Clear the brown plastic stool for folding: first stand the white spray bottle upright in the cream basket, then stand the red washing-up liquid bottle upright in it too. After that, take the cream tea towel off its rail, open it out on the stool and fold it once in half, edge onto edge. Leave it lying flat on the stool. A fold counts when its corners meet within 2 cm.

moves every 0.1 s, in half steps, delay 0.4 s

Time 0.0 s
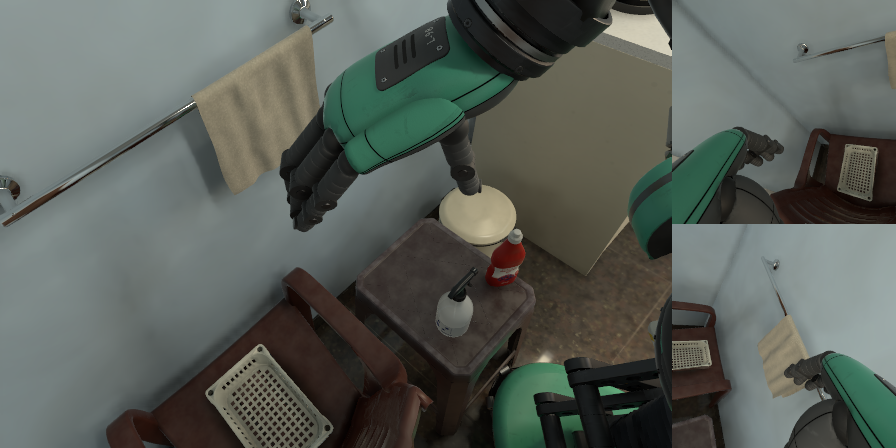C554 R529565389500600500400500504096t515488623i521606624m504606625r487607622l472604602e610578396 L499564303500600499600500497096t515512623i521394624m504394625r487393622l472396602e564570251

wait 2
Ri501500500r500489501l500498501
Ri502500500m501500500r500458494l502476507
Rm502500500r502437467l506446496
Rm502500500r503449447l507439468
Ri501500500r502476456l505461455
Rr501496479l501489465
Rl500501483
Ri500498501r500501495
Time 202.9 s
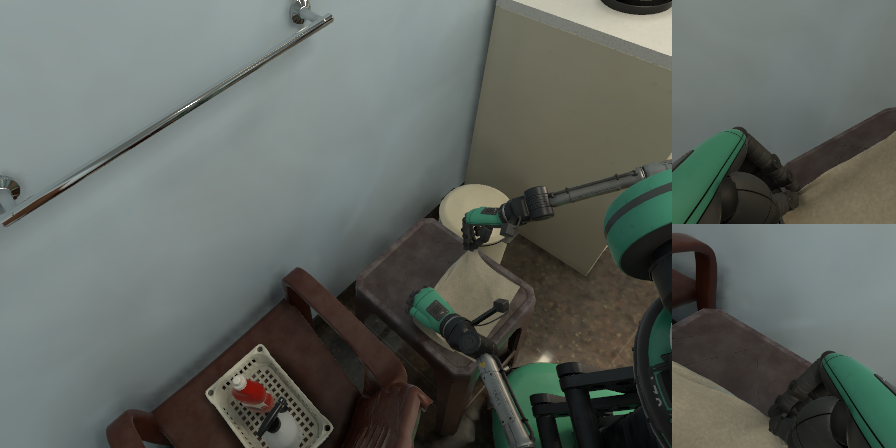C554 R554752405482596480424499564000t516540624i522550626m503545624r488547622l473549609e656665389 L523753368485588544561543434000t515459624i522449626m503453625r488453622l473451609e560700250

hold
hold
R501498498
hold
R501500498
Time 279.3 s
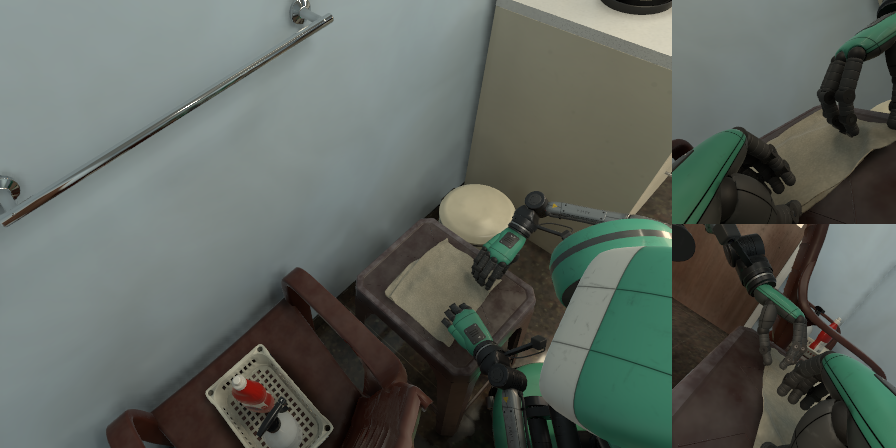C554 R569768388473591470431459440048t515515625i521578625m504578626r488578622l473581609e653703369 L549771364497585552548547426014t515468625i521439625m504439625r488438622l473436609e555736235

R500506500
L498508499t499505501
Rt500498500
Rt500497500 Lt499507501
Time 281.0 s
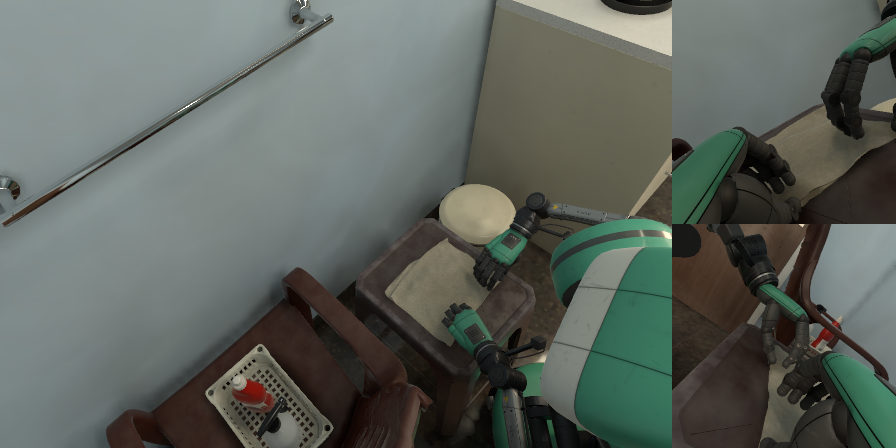C554 R571771389473591470431460440045t517518625i521578625m504578626r488578622l473581609e653704369 L549772364497585553548548426011t516465624i521439625m504439625r488438622l473436609e557737236

Rt497490500 Lt497514502
Lt497514502
Lt497514502
hold
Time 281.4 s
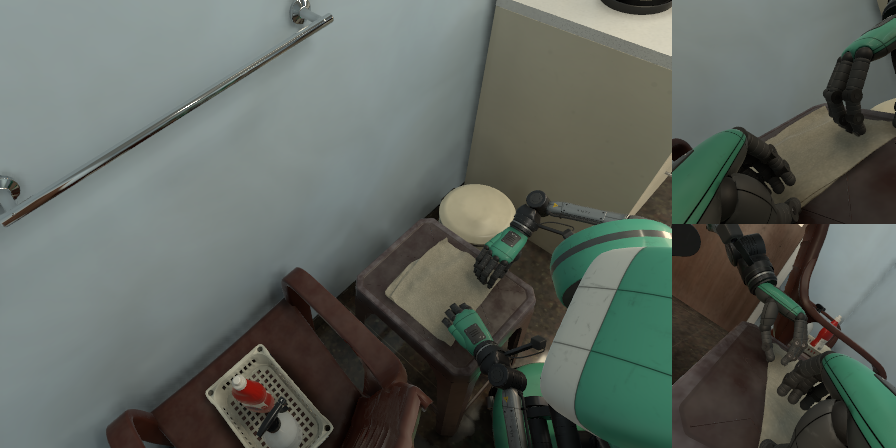C554 R571770390473591470431460440047t516517624i521578625m504578626r488578622l473581609e653704369 L549772364497585553548548426012t515466624i521439625m504439625r488438622l473436609e557737236

Lt497515502
R502502501
R502498501
R499492502
R497488508 Lt497515502
R492482514t500499500
R488480521t501506500
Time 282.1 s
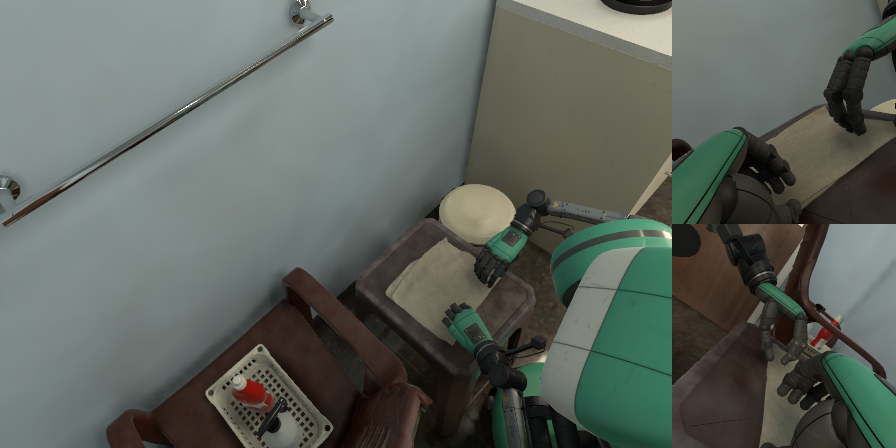C554 R571770390473591470431460440051t514513624i521578625m504578626r488578622l473581609e653704369 L549772364497585553548548426013t515467624i521439625m504439625r488438622l473436609e557737236

R486480524t502507500
R488484521t501506500
R493490515t501503500 Lt497515502
R497496508
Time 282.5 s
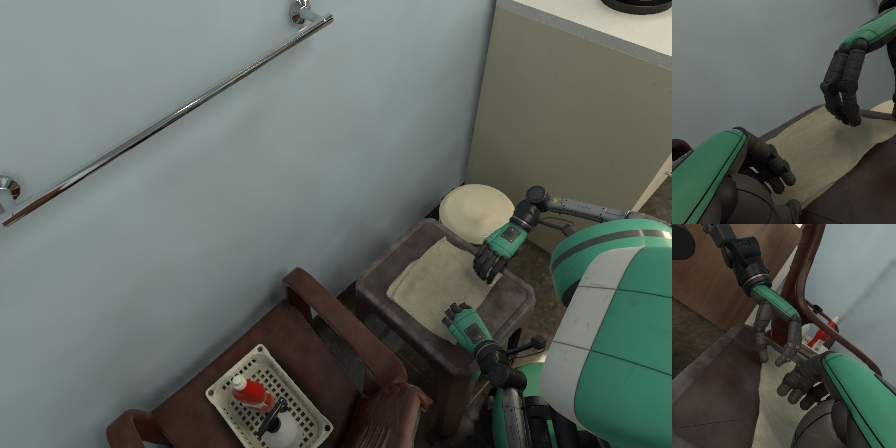C554 R570767392473591470431459440056t513508624i521578625m504578626r488578622l473581609e653703370 L549772364497585553548548426014t515467624i521439625m504439625r488438622l473436609e556737236

R499498502
hold
hold
L500508497
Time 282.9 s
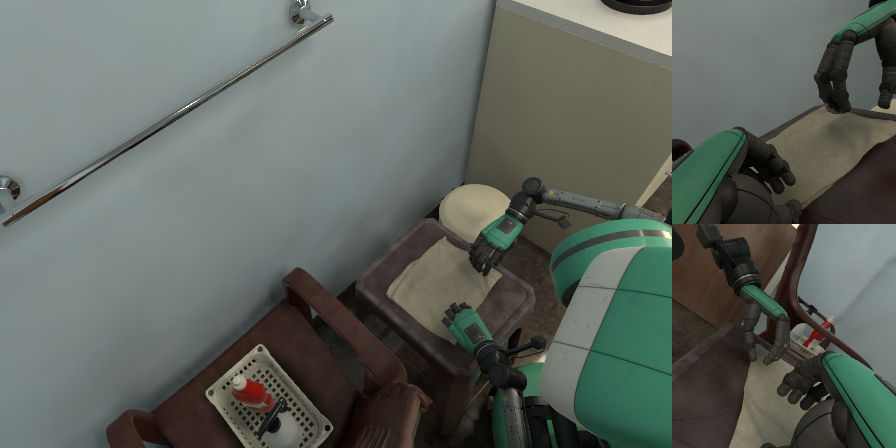C554 R568764396473591470431459440049t515514624i521578625m504578626r488578622l473581609e651703374 L549772364497585553548548426014t515467624i521439625m504439625r488438622l473436609e556737236

L500506497
L500500497
L500494497
L497488495499498502500
L492484491498496506500t499507501
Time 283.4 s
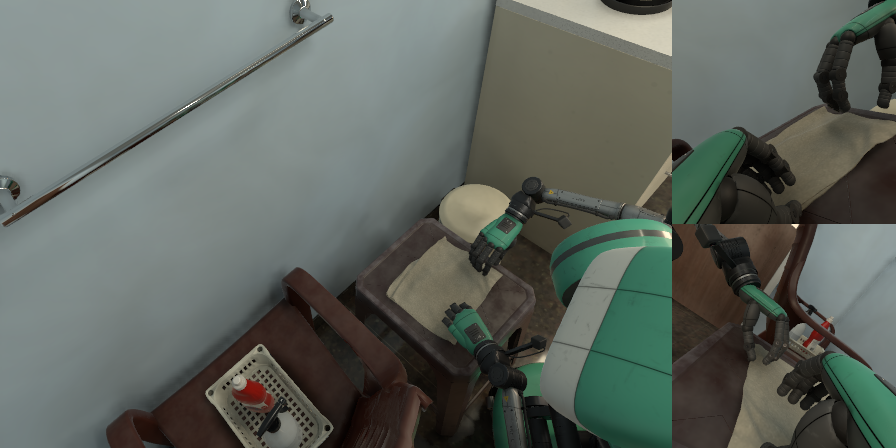C554 R568764396473591470431459440049t515515624i521578625m504578626r488578622l473581609e651703374 L549772364497585553548548426015t515469625i521439625m504439625r488438622l473436609e556736236

L485478483500494513500t500501500
L476474476502492520500t501492499e505502478
L466474465503488528500t502488498e511506470
L461476459502486532500t502490499
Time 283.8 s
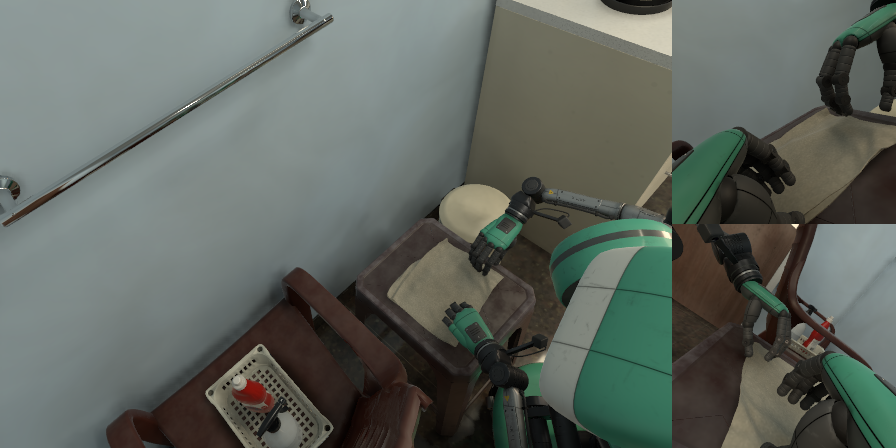C554 R568764396473591470431459440049t515515624i521578625m504578626r488578622l473581609e651703374 L548769363495585552548548426027t513481626i521439625m504439625r488438622l473436609e556736235

L464486459501484534500t501494499
L469496462501482534500
L473508466501480534500
L477518469501480534500
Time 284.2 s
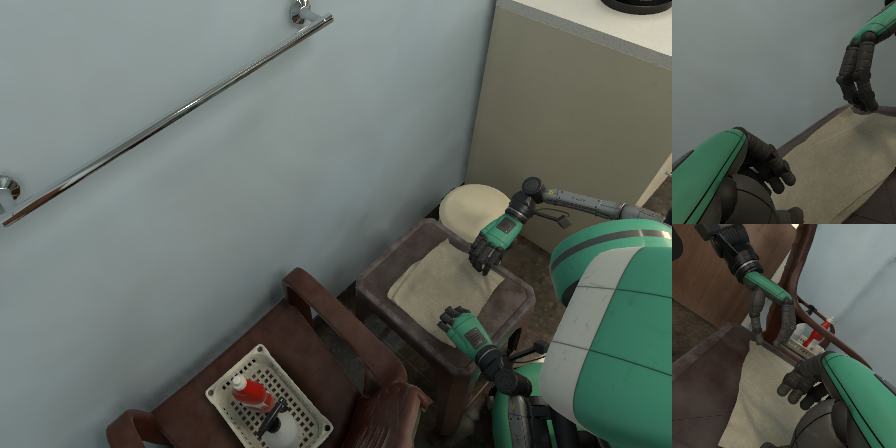C554 R568764396473591470431459440049t515515624i521578625m504578626r488578622l473581609e651703374 L542764358479582553545556430018t514472625i521439625m504439625r488438622l473436609e557737231

L478524470501480534500
L478524470502480532500
L481520472504482531500
L484518475502484527500
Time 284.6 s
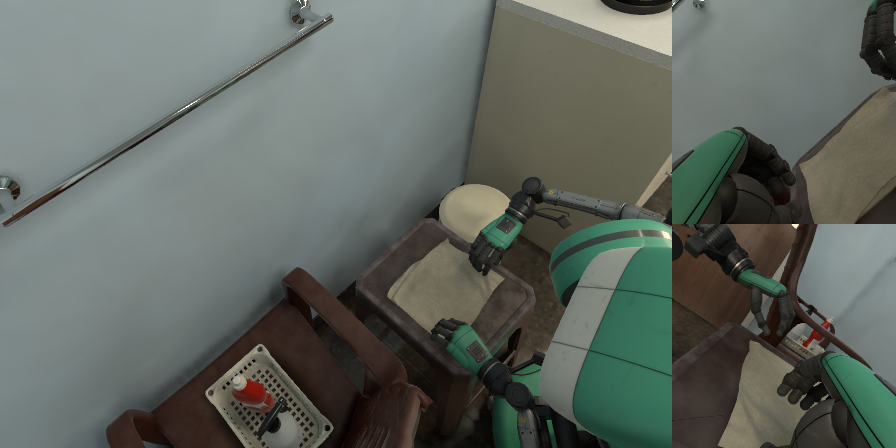C554 R568764396473591470431459440049t515515624i521578625m504578626r488578622l473581609e651703374 L534764350451572549538568437014t515468624i521439625m504439625r488438622l473436609e567740225

L487512482501488521500
L490508490499492514500
L495504496499496507500
hold
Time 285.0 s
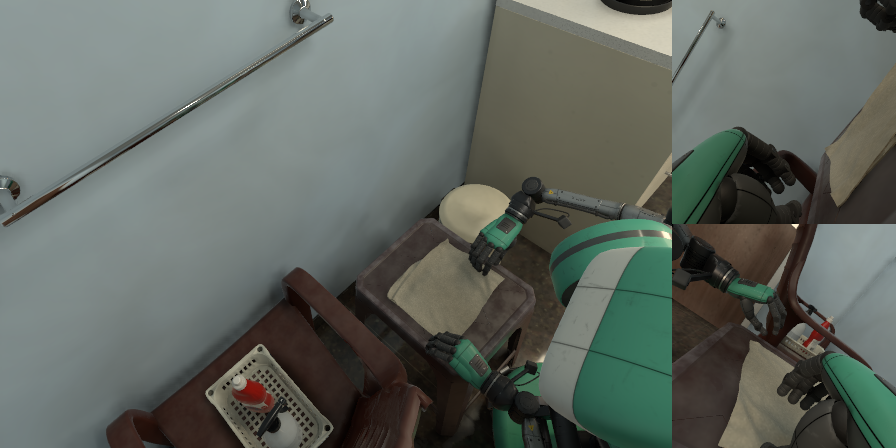C554 R568764396473591470431459440049t515515624i521578625m504578626r488578622l473581609e651703374 L529768344431558542530577443014t515468624i521439625m504439625r488438622l473436609e571741225

hold
hold
R503494502t500498500i500503500m500503500r500504500l500503500 L501492498500502497500t500505500i500494500m500494500r500494500l500494500
R507488508499500502500 L504484498498504493500t500508500i500492500m500492500r500492500l500492500e496496486
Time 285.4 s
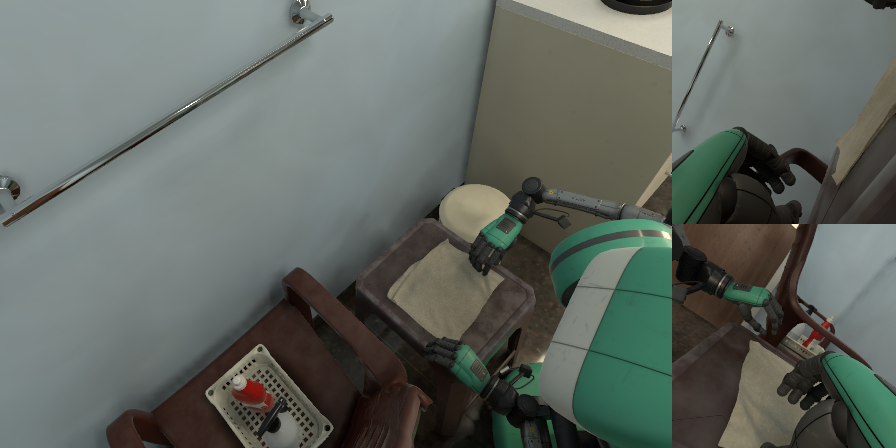C554 R568764396473591470431459440049t515515624i521578625m504578626r488578622l473581609e651703374 L527769342425553540527579444014t515468624i521439625m504439625r488438622l473436609e571742226

R513476513498500503500t500498500 L507470498496508486500t500507500e496494476
R519468518496502502500t500498500i500502500m500502500r500502500l500502500 L510458497493512479500t500501500i500499500m500499500r500499499l500499500e497494472
R527458524496502505500t500496500i500503500m500503500r500503500l500503500 L513446493491514473500t500504500i500496500m500495500r500496499l500496500e495494468
R532450531496504505500i500503500m500503500 L517438491491516470500t500510500i500490500m500490500r500491500l500490500e481490469
R540446537498506506500 L520436488489516468500t500515500i500485500m500485500r500487500l500486500e466484473
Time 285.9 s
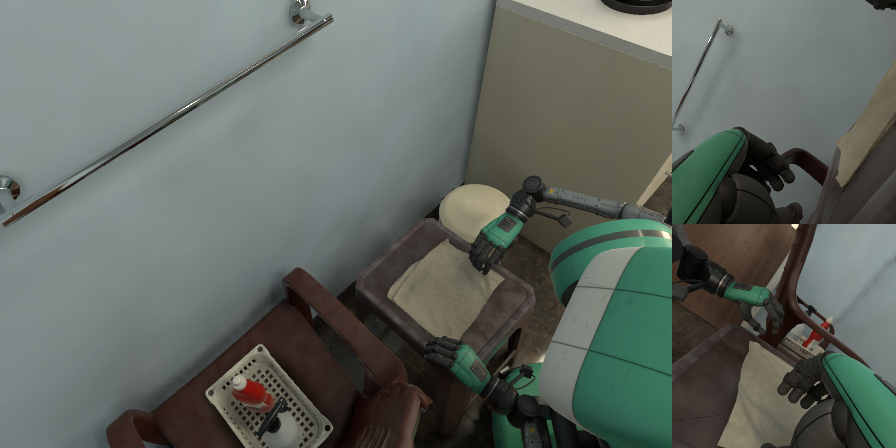C554 R569763397472591469431459440053t515513624i521581625m504581626r488582622l472584609e652702374 L528767342428556540528577443026t515474624i521433625m504433625r488432622l473430609e570741223

R544446541498508506500 L524438486488514467500t500513500i500488500m500488500r500488500l501490500e452478480
R550448543498512506500 L528440481486514466500
R552448544501514506500 L531444481486512466500l500497500
R547452540501514506500 L528452481487510469500
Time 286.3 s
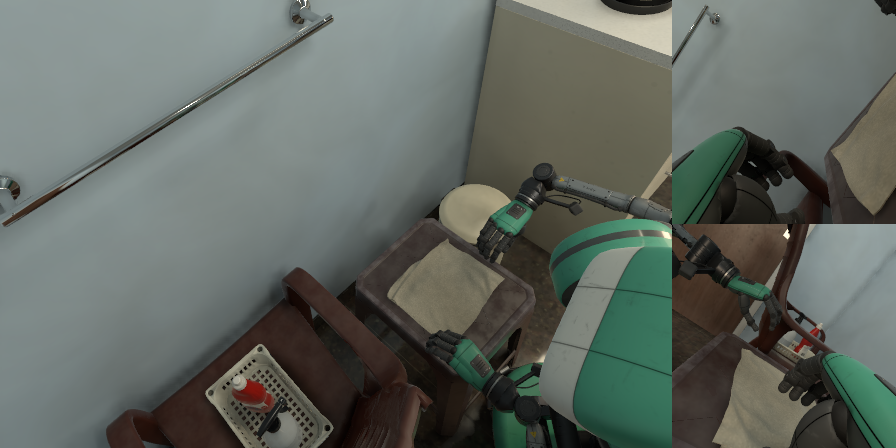C554 R574755401469589468432455442058t515510624i521583625m504583625r488584622l472587609e653699373 L531758341442570543535568436035t515478624i521428625m504428625r488427621l472425609e568740219

R539458534499512504500 L522460485490508474500
R528470525499508504500 L516470490492506481500
R518482517 L511480493496504486500
R508492509500502500500 L505490497
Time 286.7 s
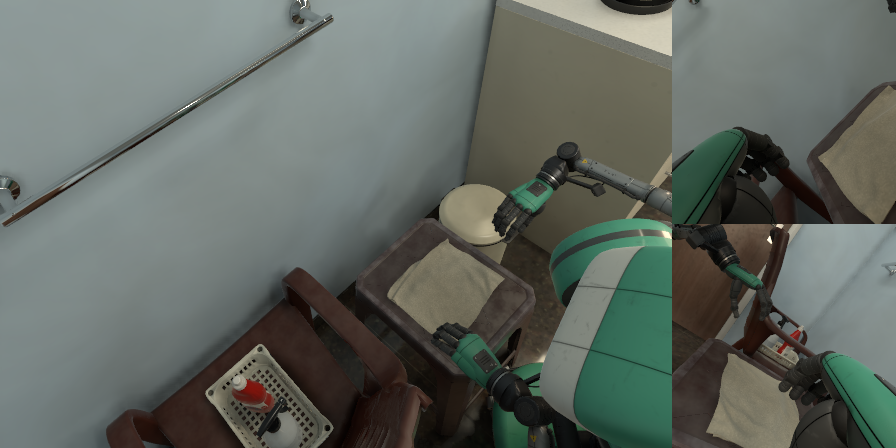C554 R584743410462588470429452448060t515509624i521584625m504584625r488585622l472587609e656695370 L537746337464584540542553426060t515491624i521416625m504416625r488416621l473415609e559735215

hold
hold
hold
L500502503500504503500t500494500i500506500m500506500r500506500l500505500
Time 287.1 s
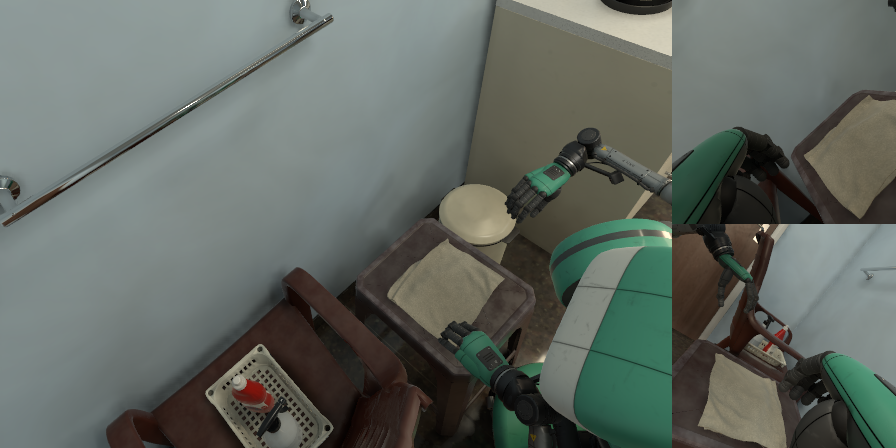C554 R590737416458586473428450453060t515509624i521584625m504584625r487585622l472587609e657693369 L541740334479591536546541421060t515491624i521416625m504416625r488415621l472413609e554733216

L500508503502508504500t500488500i500511500m500511500r500511500l500510500
L499516504504514508500t500498500i500501500m500502500r500506500l500506500
L498522509504518511500t501489499i500505500m500502500r500505500l500505500
L497528513506524515500t500499500m500503500l500500499
L496534515509528517500t500494500i500508500m500509500r500507500l500506500e482480475
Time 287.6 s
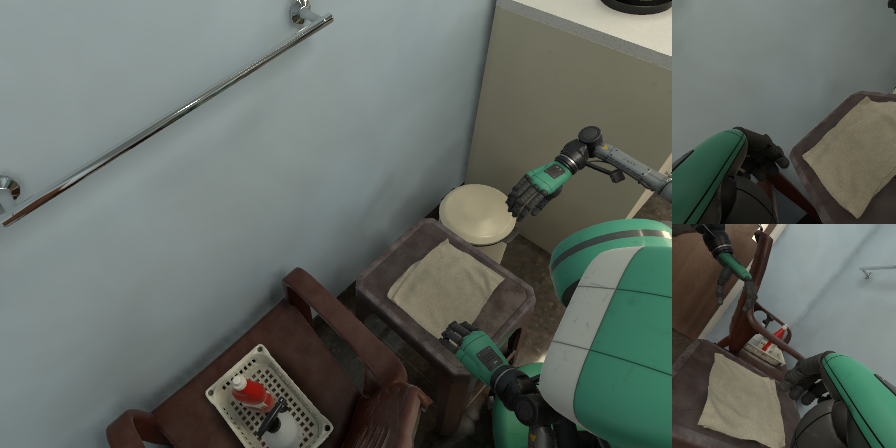C554 R591736416458587473427450453060t515509624i521584625m504584625r487585622l472587609e657693369 L541740334479591536545541421058t515490624i521417625m504417625r488416621l473414610e554733216

L497538513511530519500t500492500i500511500m500512500r500511500l500510500
L496536515512532517500t500489500i500512500m500512500r500512500l500512500
L494536513513532516500t500490500i500506500m500506500r500505500l500507500
L492536514516530515500t500497500i500504500m500505500r500503500l500505500
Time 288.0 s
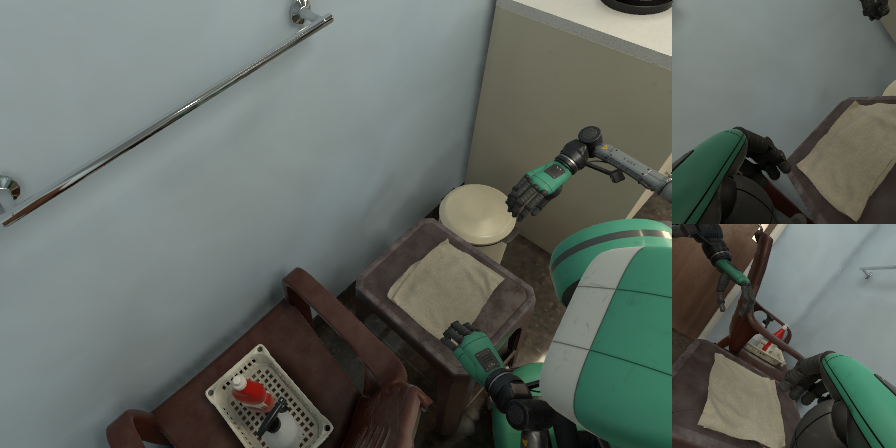C554 R590736416458587473427450453060t515509624i521584625m504584625r487585622l472587609e657693369 L541744336477588541531547417041t515480624i521425625m504423625r488425621l473422609e552731213

L490538513517530514500t500499499i500502499m500501499
L490538513518530512500t501492497i500507498m500504498r500502500
L488536511520530511500t500499500i500501500m500501500
L488536511520528511500t500498500i500501500m500501500
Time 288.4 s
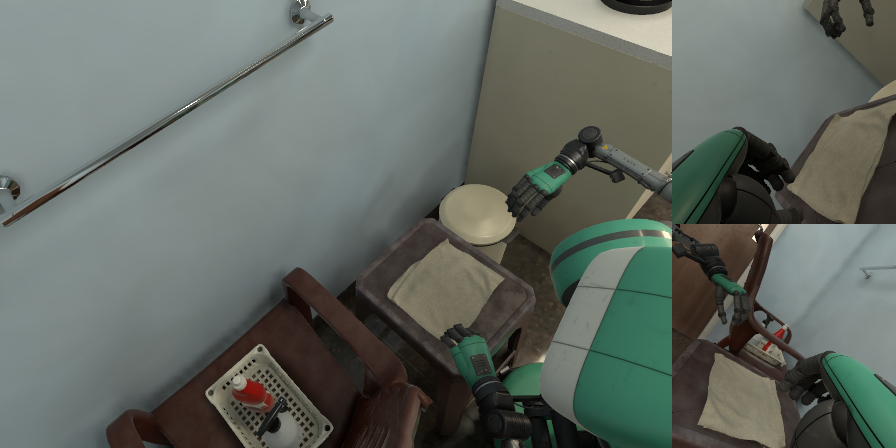C554 R590736416458587473427450453060t515509624i521584625m504584625r488585622l472587609e657693369 L540752340477581554506556418019t515471624i521437626m504436626r488437622l472434609e548727209

L490530510518526509500t501491498i500504499m500502500
L493526509515522507500t502481494i499510497m500505498
L494518508509516505500t500502500i500499500m500499500
L496512505506510502500t499510503i500494502m500497501
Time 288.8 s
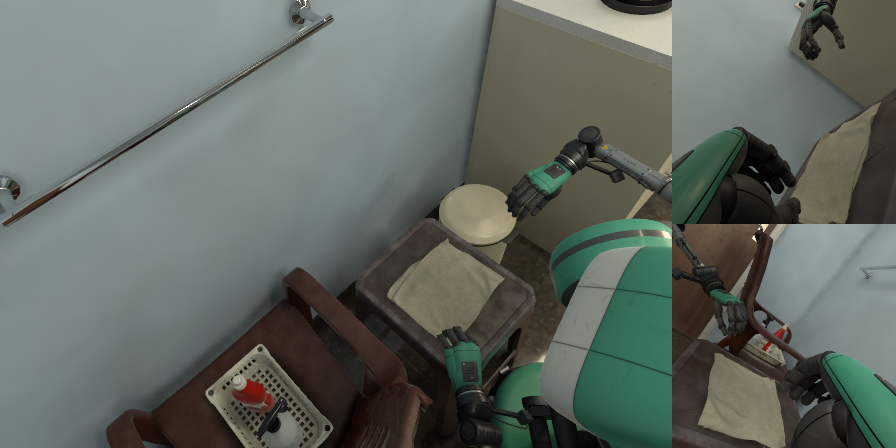C554 R590736416458587473427450453060t515509624i521584625m504584625r487585622l472587609e657693369 L538759343483571568484566427010t516465623i521441624m504439624r488438622l472436609e544724210

hold
L500502500502502501500m500499501
hold
hold
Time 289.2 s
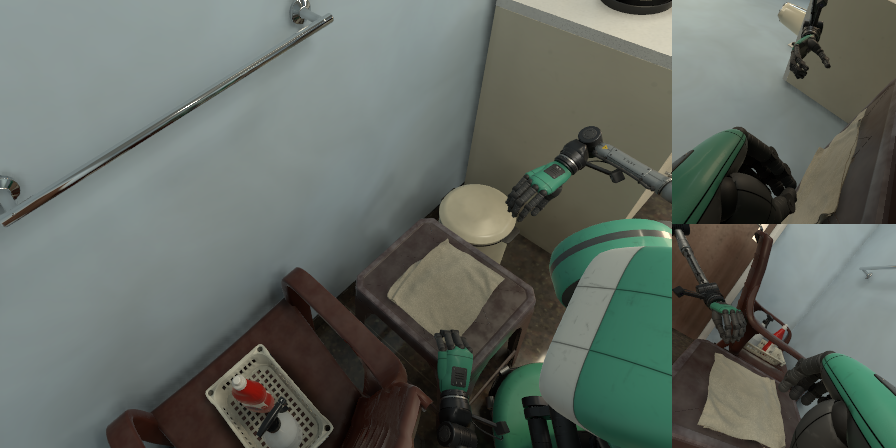C554 R590737416458587473427450453060t515509624i521584625m504584625r488585622l472587609e657693369 L537765345491562578469573439002t516459622i521443624m504441624r488438622l472436609e541724216

L504490498497496498500t500503500i500497500m500497500r500497500l500497500
L505478494492492497500
L508464486488486496500t500508500i500492500m500492500r500492500l500492500
L512450482485482493500t500512500i500488500m500488500r500489500l500489500
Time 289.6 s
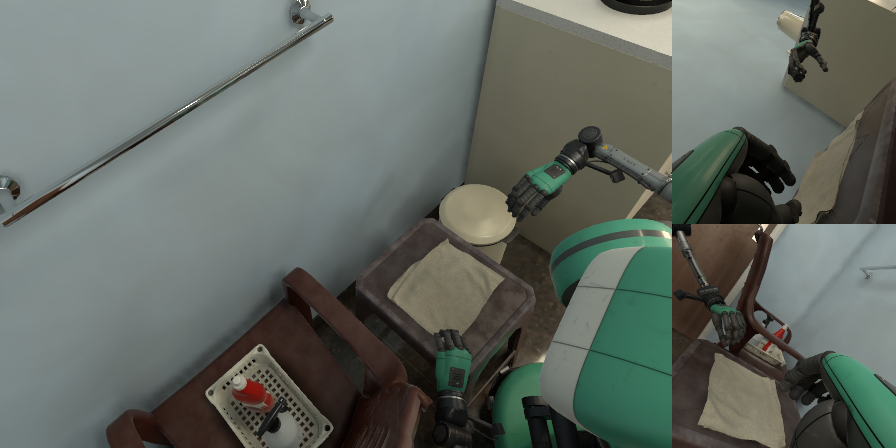C554 R591736416458587473427450453060t515509624i521584625m504584625r487585622l472587609e657693369 L537765345492561579468573440014t515468624i521439625m504439625r488438622l472436609e541724216

L516440474480478489500t500516500i500484500m500485500r500488500l500485500
L518436471477474487500t500515500i500485500m500485500r500487500l500485500
L519438467478472485500i500490500r500489500
L519442467480472484500
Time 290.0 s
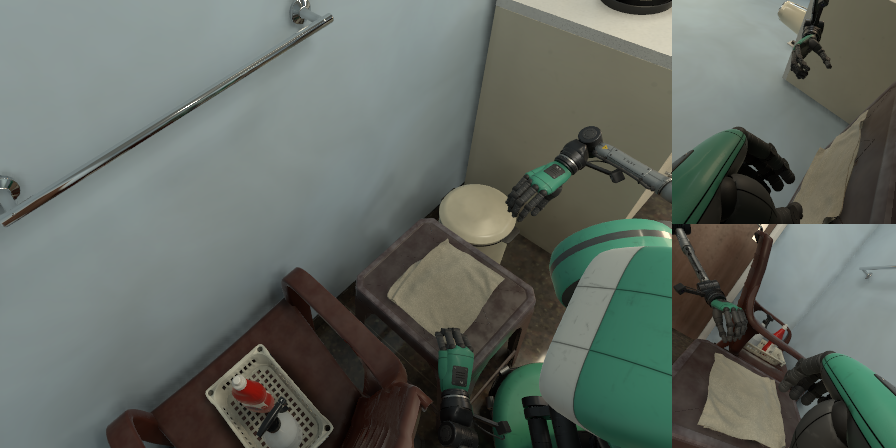C554 R590737416458587473427450453060t515509624i521584625m504584625r487585622l472587609e657693369 L537762344489565575472571435021t515471624i521435625m504435625r488435622l472433609e540722213

L515448468482474483500t500502500
L513456474484478485500
L509470482487484490500
L506482489492490494500
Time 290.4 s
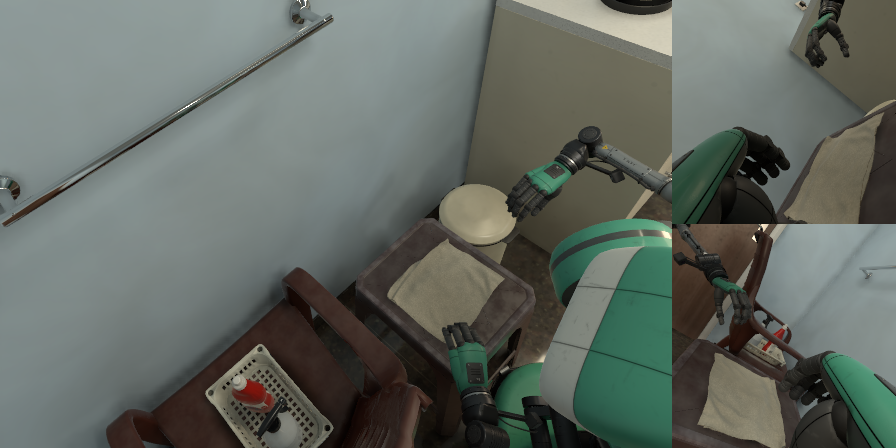C554 R590737416458587473427450453060t515509624i521584625m504584625r487585622l472587609e657693369 L541748336483578560494560420058t515489624i521417626m504417625r488417622l472414610e540717204

L504490495
hold
hold
hold
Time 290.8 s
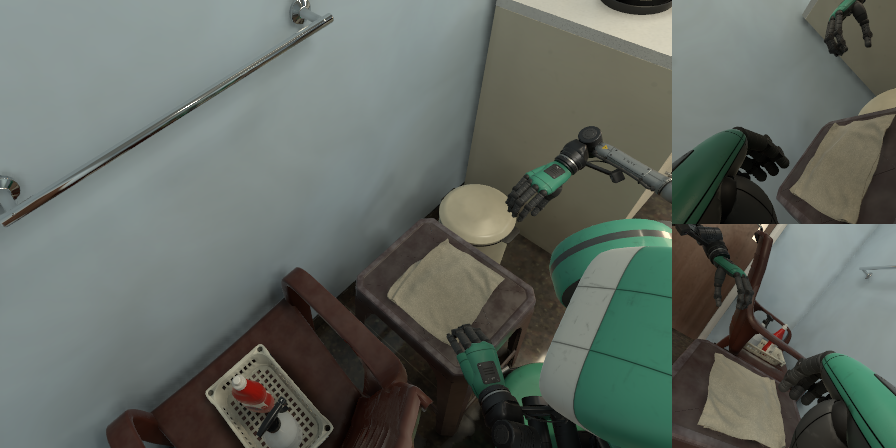C554 R590736416458587473427450453060t515509624i521584625m504584625r487585622l472587609e657693369 L543740331482585549510551415060t515491624i521416626m504416625r488416622l472413610e540717203

hold
hold
hold
hold
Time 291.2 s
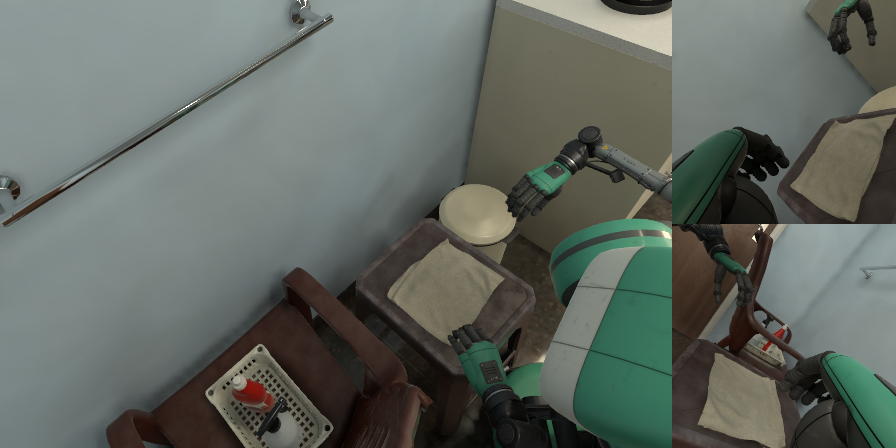C554 R590736416458587473427450453060t515509624i521584625m504584625r487585622l472587609e657693369 L543740331483586548512550414060t515491624i521416626m504416625r488416622l472413610e540717203

hold
hold
hold
hold
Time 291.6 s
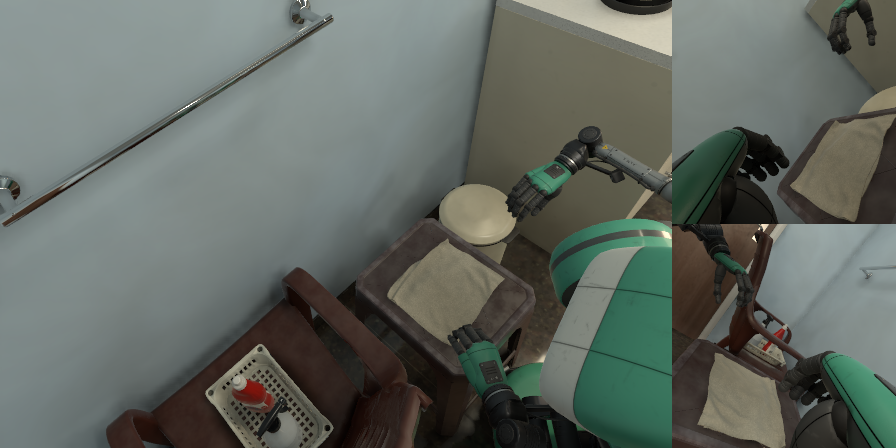C554 R590736416458587473427450453060t515509624i521584625m504584625r487585622l472587609e657693369 L543740331483586548512550414060t515491624i521416626m504416625r488416622l472413610e540717203

hold
hold
hold
hold
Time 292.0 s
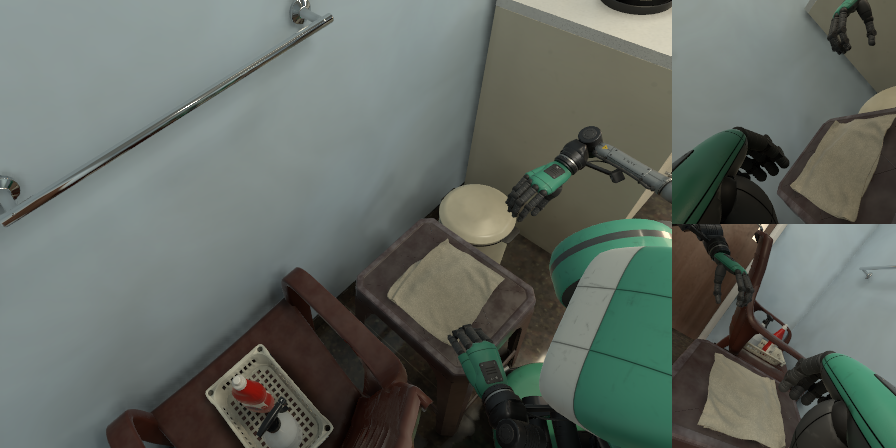C554 R590736416458587473427450453060t515509624i521584625m504584625r487585622l472587609e657693369 L543740331483586548512550414060t515491624i521416626m504416625r488416622l472413610e540717203

done
